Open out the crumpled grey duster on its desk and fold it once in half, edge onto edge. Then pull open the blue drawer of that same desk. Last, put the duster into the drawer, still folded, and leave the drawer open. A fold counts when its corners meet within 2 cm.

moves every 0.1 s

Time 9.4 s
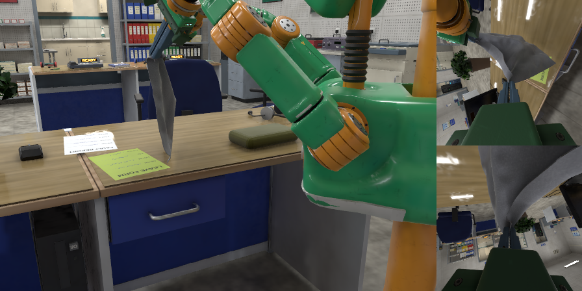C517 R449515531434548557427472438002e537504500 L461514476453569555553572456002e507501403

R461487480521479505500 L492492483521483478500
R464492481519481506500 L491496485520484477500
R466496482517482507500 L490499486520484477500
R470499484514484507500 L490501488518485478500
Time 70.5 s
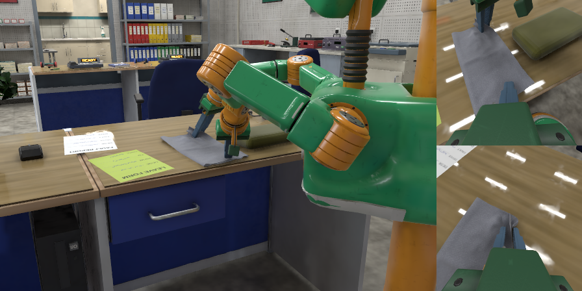C517 R480584554457584533562500579026e556528528 L505584502494575566600500509000e500517416

R506500506
R506499507
R504499504
R502500501
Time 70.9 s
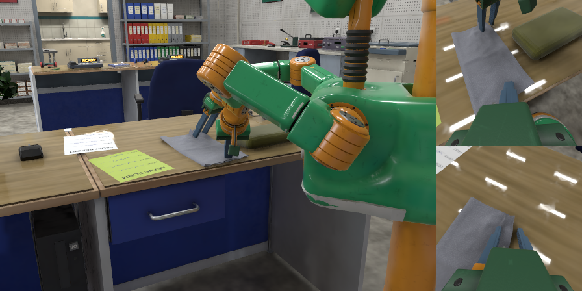C517 R482584556457584533562500579034e558529529 L505584502493575566600500509000e500517416

R501500499
hold
R501498499
R502489500
R503481503501498501512
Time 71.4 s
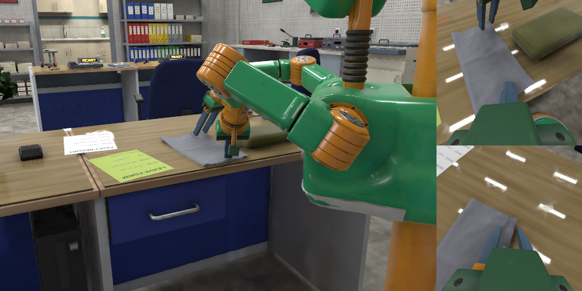C517 R482581557457584533562500579034e558528529 L505584502494575566600500509000e500517416

R499482508503492505500
R492489513505486508518
R488494516506481511500
R487496516507480512500
